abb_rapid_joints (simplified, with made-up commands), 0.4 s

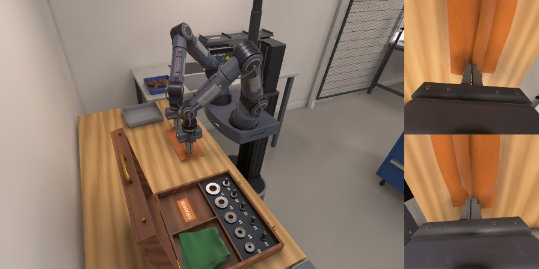R joints -25 49 14 98 -35 52 -28, 414 40 42, 0 0 -100, 100 -1 0, 2. L joints 6 29 5 112 -33 44 -67, 423 237 39, 0 0 -100, -100 0 0, 2. Torso joints 484. Base. Camera 740 1033 772, -35 -72 -60, -91 42 2
T_ROB_R: MoveAbsJ [-25.0,49.3,13.5,97.7,-35.0,51.6,-28.3], v10, fine, tool0;
T_ROB_R: g_MoveTo 2.5;
T_ROB_L: MoveAbsJ [6.5,28.7,4.8,111.7,-33.4,43.7,-67.3], v10, fine, tool0;
T_ROB_L: g_MoveTo 2.0;
Set_torso [484.4];
Set_base [0.0,0.0,0.0];

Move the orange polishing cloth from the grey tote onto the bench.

T_ROB_R: MoveAbsJ [-25.4,51.1,12.5,99.1,-36.3,48.6,-26.7], v60, fine, tool0;
T_ROB_R: g_MoveTo 1.8;
T_ROB_L: MoveAbsJ [6.5,30.2,3.8,113.0,-34.9,40.9,-66.0], v40, fine, tool0;
T_ROB_L: g_MoveTo 0.0;
Set_base [0.0,-0.2,0.0];
